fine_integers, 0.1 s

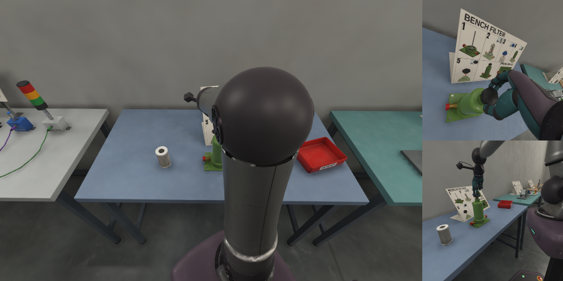R 475 -177 225, -1 0 -100, 51 -86 -1, 42, tips 16 19 124, 24 76 125, 6 75 125, -10 41 57, -22 41 52. Base. Camera 11 116 742, 60 -32 -73, -47 -88 0
47514,-17744,22469,-30258,-8223,119,4175,1583,1858,12434,2436,7553,12538,602,7514,12486,-951,4112,5703,-2159,4092,5165,0,0,0

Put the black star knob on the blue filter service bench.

47497,-17781,22524,-28150,-13835,-36,2711,1891,5594,11113,2181,5514,12046,517,5717,11881,-1052,4211,5613,-2157,4188,5078,-2,12,3
